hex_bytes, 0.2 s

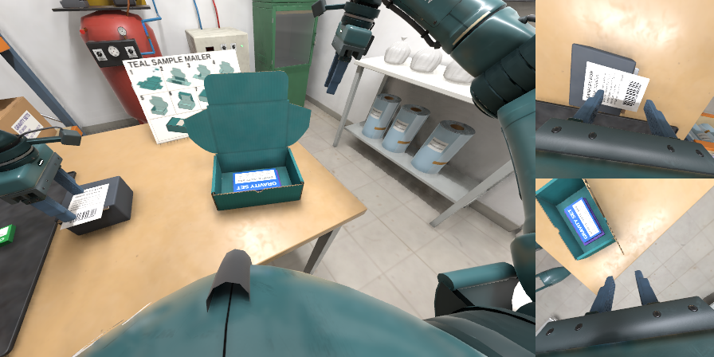R 163 167 494, -17 98 2, 10 0 99, 36. L -435 322 236, 1 100 0, 44 0 -90, 70. Base. Camera 433, 0 72 69, 100 0 0

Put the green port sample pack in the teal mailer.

800800800800800800AC553372884B7FD7F67645C1800800800
